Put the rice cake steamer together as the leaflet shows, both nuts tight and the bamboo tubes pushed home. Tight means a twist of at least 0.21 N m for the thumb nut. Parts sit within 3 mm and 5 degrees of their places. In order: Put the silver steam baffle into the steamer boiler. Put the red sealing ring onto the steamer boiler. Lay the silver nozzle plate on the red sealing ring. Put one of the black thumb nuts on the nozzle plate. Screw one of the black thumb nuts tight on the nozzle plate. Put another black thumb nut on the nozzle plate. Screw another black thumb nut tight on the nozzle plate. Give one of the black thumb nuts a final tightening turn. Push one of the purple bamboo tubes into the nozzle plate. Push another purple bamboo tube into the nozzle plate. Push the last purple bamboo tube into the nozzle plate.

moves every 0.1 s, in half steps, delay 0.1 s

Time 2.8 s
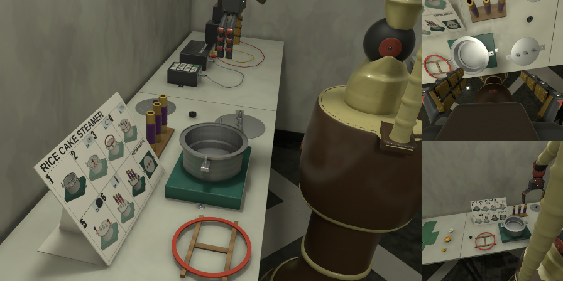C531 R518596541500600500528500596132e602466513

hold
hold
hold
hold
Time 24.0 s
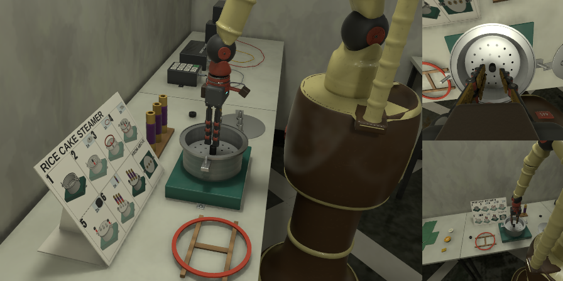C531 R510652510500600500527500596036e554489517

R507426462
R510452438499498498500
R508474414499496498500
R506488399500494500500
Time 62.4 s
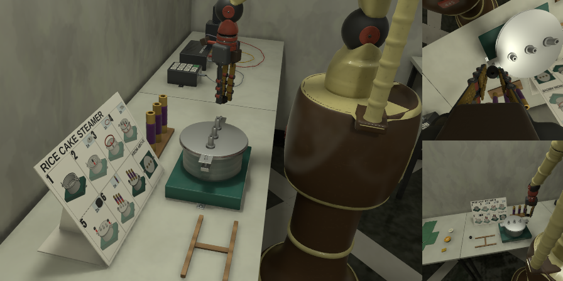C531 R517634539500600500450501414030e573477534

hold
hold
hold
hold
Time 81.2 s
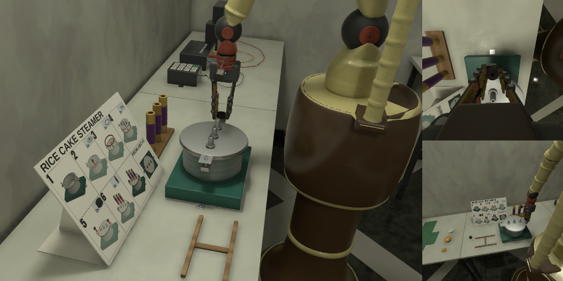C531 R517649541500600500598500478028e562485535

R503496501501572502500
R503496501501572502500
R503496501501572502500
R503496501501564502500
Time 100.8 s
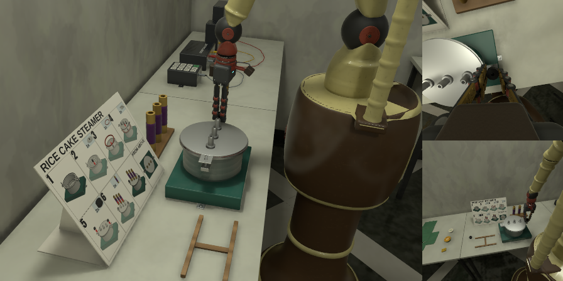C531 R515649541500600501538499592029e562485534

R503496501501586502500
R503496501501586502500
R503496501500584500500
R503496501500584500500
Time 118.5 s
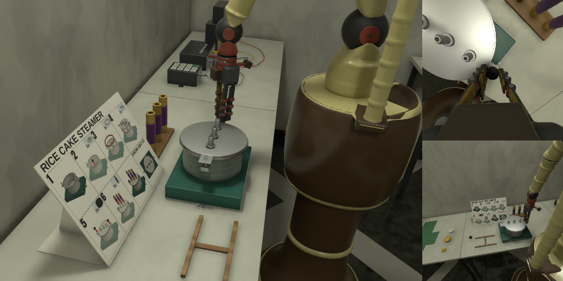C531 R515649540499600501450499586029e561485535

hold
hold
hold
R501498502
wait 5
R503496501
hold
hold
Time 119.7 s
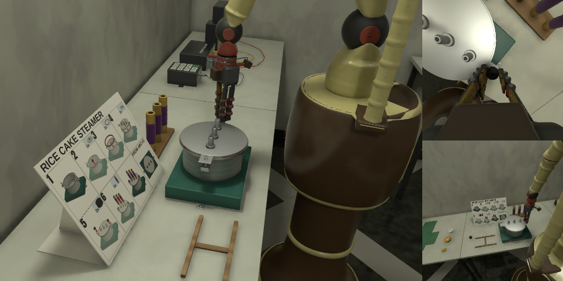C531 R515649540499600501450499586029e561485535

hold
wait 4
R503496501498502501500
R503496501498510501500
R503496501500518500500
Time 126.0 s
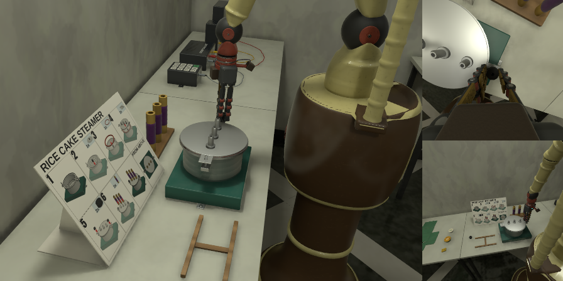C531 R515649540499600500476499597029e561485535

R503496501498534501500
R503496501498534501500
R503496501498532501500
R503496501498532501500
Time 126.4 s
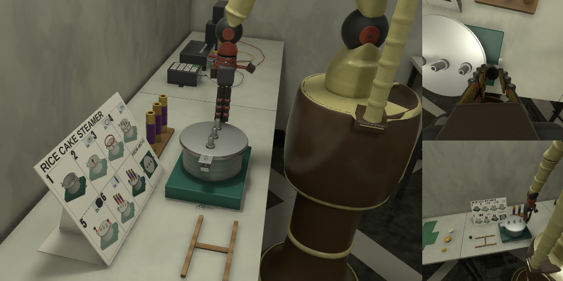C531 R515649540499600501502499600029e561485535

R503496501498532501500
R503496501498532501500
R503496501498534501500
R503496501498534501500
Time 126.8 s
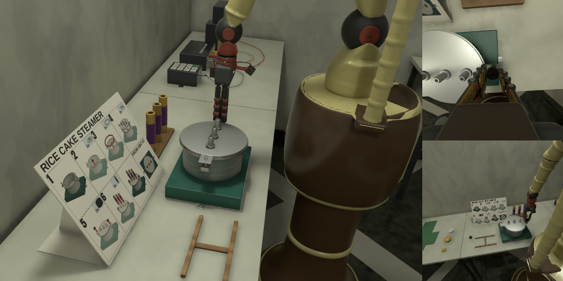C531 R515649541499600501522499598029e561485535

R504496503498532501500
R504496503498532501500
R503496501498532501500
R503496501498534501500
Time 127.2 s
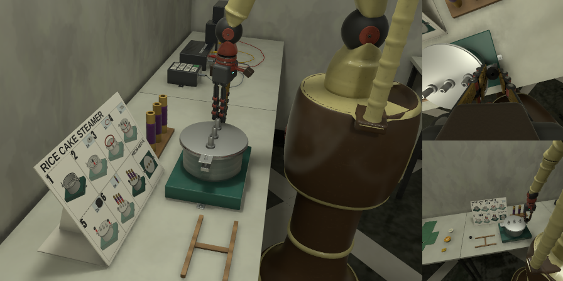C531 R516649541499600501546500589029e561485535

R503496501498526501500
R503496501498514501500
hold
hold
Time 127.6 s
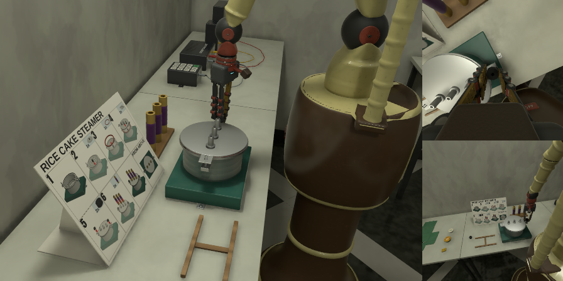C531 R516649541500600501559500581029e561485535

R503496501498504501500
R503496501498530501500
R503496501498560501500
R503496501498576501500
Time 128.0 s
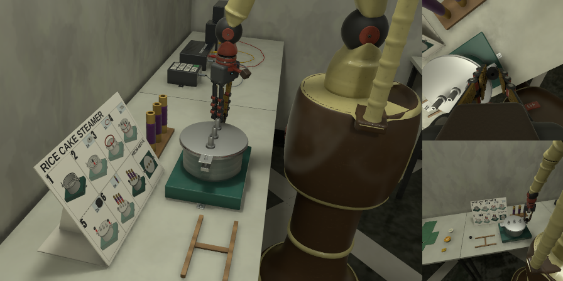C531 R516649541500600501565500576029e561485535

R503496501498578501500
R503496501498578501500
R503496501498580501500
R503496501498580501500
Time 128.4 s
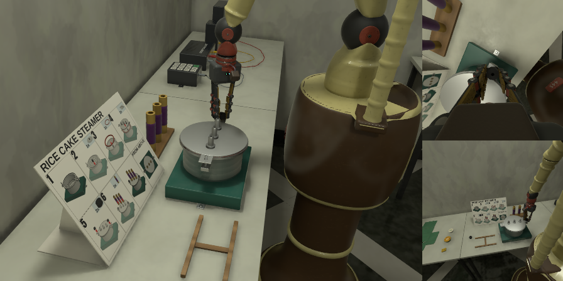C531 R517649541500600500595500532029e561485535

R503496501499580503500
R503496501499578503500
R503496501499578503500
R503496501499580503500
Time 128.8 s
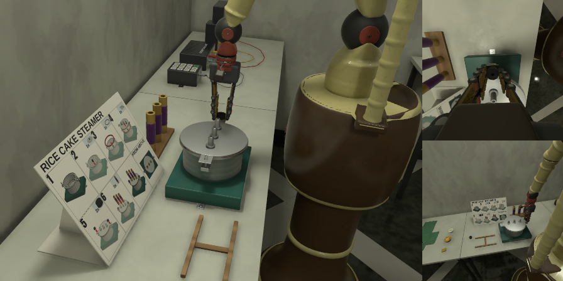C531 R517649541500600500597500476029e561485535

R503496501498580501500
R503496501498578501500
R503496501498578501500
R503496501498574501500
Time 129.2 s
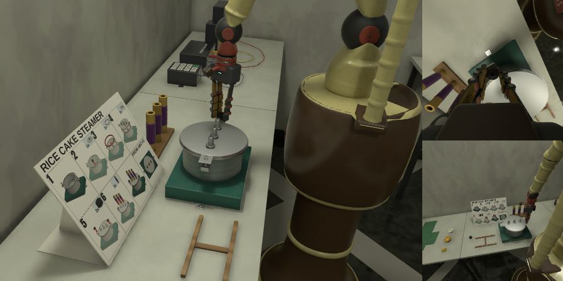C531 R518649540499600500565500424029e561485535

R501496502500548500500
R501496502500520500500
hold
hold
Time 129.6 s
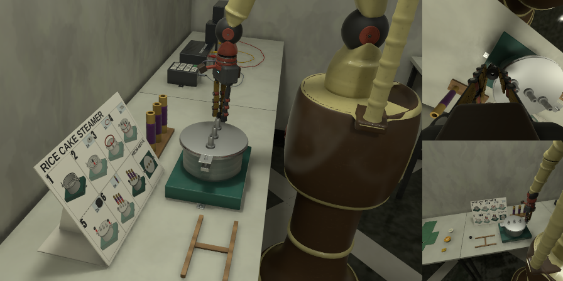C531 R518649539499600500540500409029e561485535

R503498501500500500516
hold
hold
hold
R503496501
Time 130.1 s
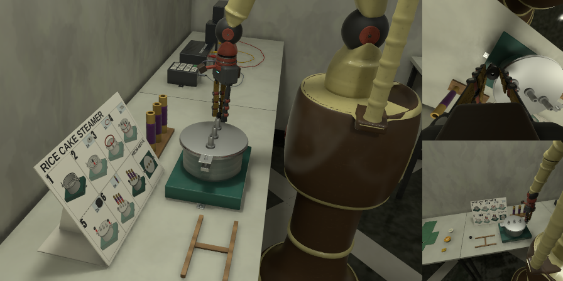C531 R518650539499600500540500408038e561485535

hold
hold
hold
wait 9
R503496501500488500500
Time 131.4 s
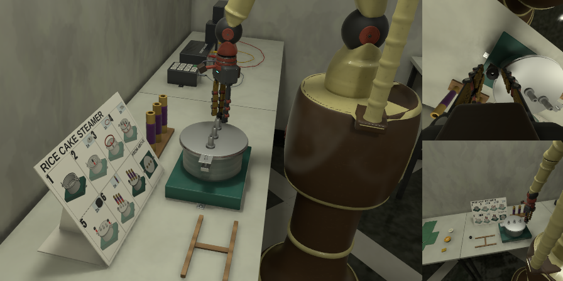C531 R518649539499600500540500408045e561485535

R504496503500466500500
R504498503500448500500
R503498501500440500500
R503498501500440500500
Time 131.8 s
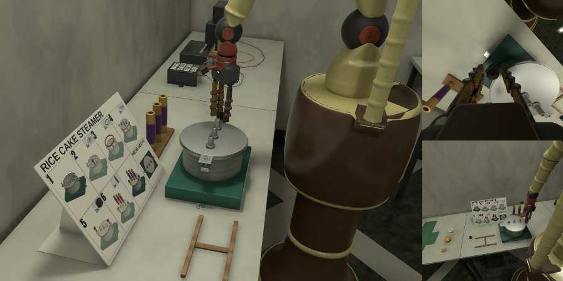C531 R518650540500600500562500422045e561485535

R501496502501440502500
R501496502501442502500
R503496501500442500500
R504498500500440500500
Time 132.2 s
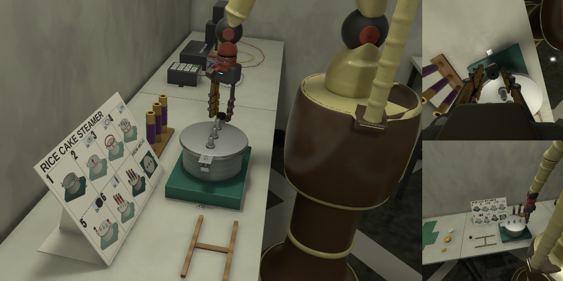C531 R517649540499600501586501450045e561485535

R503498501500440500500
R503498501500442500500
R503496501500442500500
R503496501500442500500
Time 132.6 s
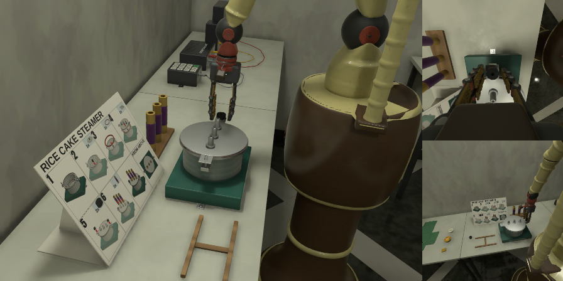C531 R517650541499600500599501489045e561485535

R503496501500440500500
R501498502500440500500
R502498504500440500500
R504498503500442500500
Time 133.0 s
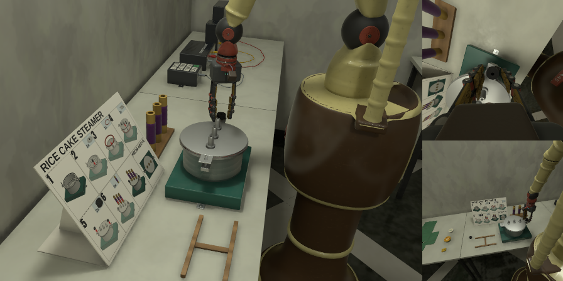C531 R516650541499600500593501536045e561485535

R503496501501442502500
R503496501501442502500
R503496501500440500500
R504498503502440499500
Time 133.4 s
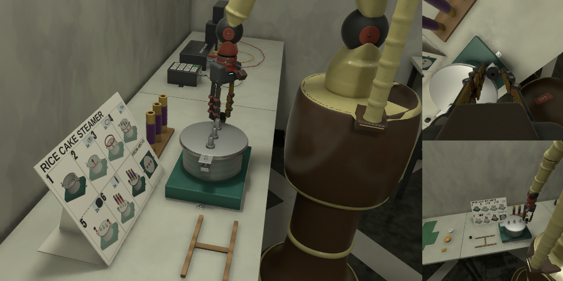C531 R516649541499600500571501571045e561485535

R502498504502440499500
R503498501500442500500
R503496501500442500500
R503496501501442502500
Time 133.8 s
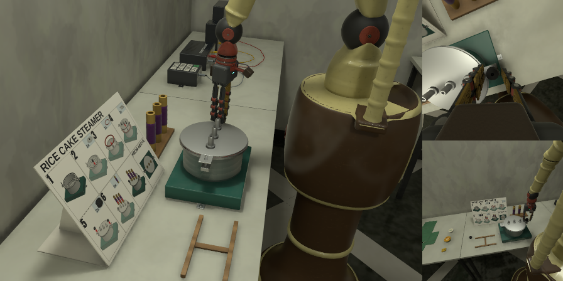C531 R516650541499600500536500593045e561485535

R503496501501440502500
R503498501500440500500
R503498501500442500500
R503498501500442500500
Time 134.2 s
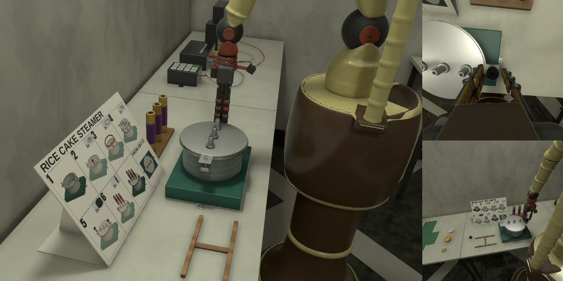C531 R515649540499600500499500600045e561485535

R503496501500442500500
R503496501500452500500
hold
hold
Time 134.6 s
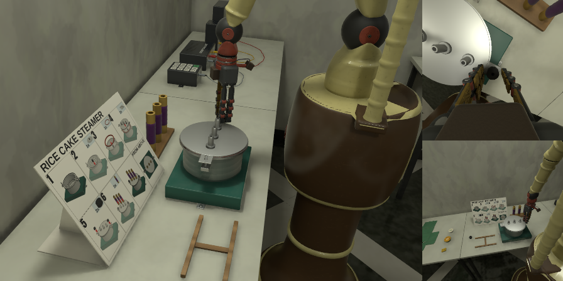C531 R515649540499600500461500592045e561485535

hold
R501498502500500500500
hold
hold
hold
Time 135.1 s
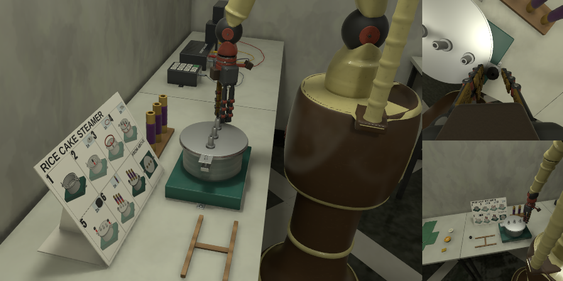C531 R515650540499600500459500591045e561485535

R503496501500500500460
R503496501500500500460
R503496501501500502460
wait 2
R504498503500500500460
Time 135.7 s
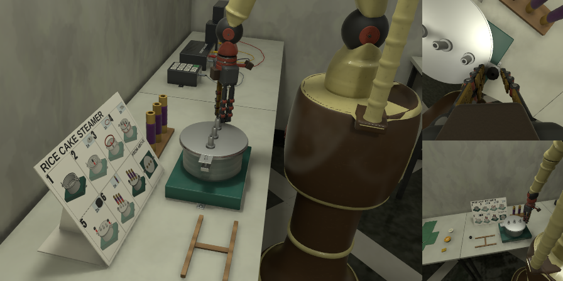C531 R515649540499600500459499591036e561485535

hold
hold
hold
R503498501
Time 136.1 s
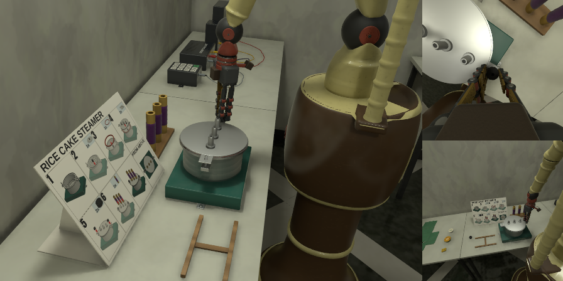C531 R515649540499600500459499591029e561485535

hold
hold
hold
hold
hold
hold
hold
R503496501
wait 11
R503496501500514500500
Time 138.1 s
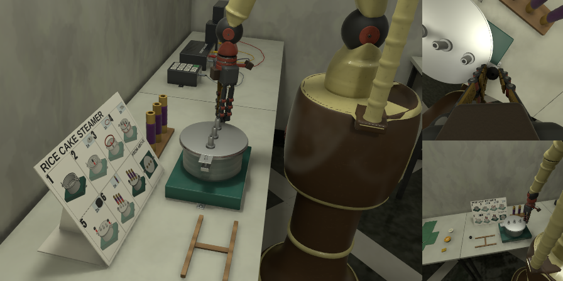C531 R515649540499600500459499591029e561485535

R503496501498540501500
R503496501498558501500
R503496501497566499500
R503496501497566499500
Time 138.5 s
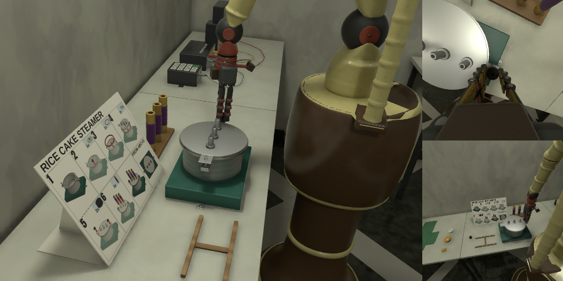C531 R515649540499600500481499598029e561485535

R503496501498566501500
R503496501498566501500
R503496501498568501500
R503496501498568501500
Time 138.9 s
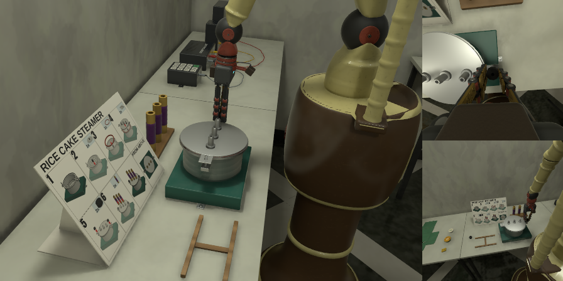C531 R515649541499600501527500596029e561485535

R503496501498552501500
R503496501498526501500
R503496501498508501500
hold
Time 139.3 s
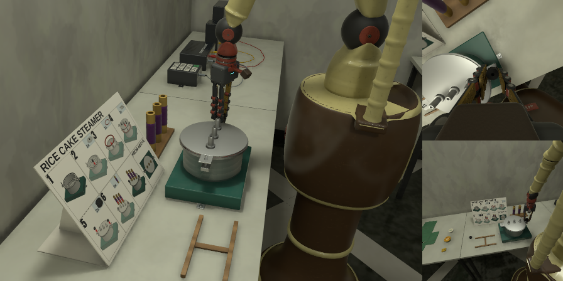C531 R516649541499600501559500581029e561485535

hold
R503496501498500501516
hold
hold
hold
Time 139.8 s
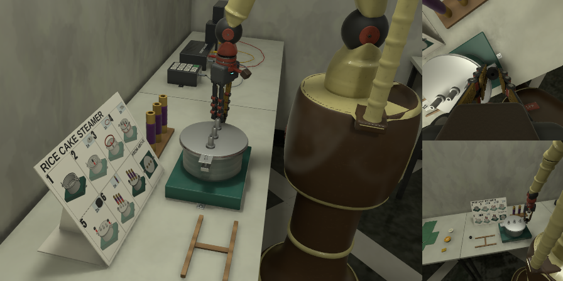C531 R516650541499600501559500581030e561485535

hold
hold
hold
hold
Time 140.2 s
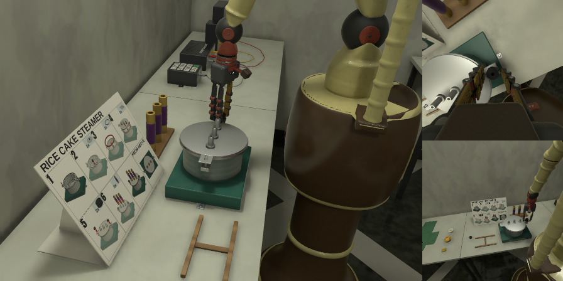C531 R516649541499600500559500581045e561485535

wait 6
R503498501500500500460
R503498501500500500460
R504498503500500500460
hold
R503496501500500500460
hold
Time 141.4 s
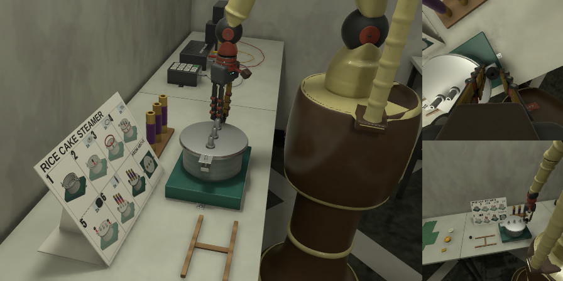C531 R516650541499600500559500581033e561485535

R503496501
hold
hold
hold
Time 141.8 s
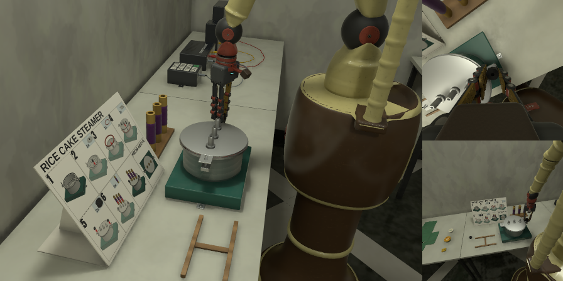C531 R516650541499600500559500581029e561485535

hold
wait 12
R503496501498506501500
R503496501498518501500
R503496501498530501500
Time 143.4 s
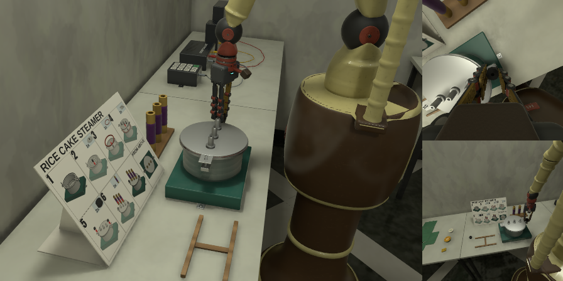C531 R516650541499600500562500579028e561485535

R503496501498534501500
R503496501498534501500
R503496501498532501500
R503496501498532501500
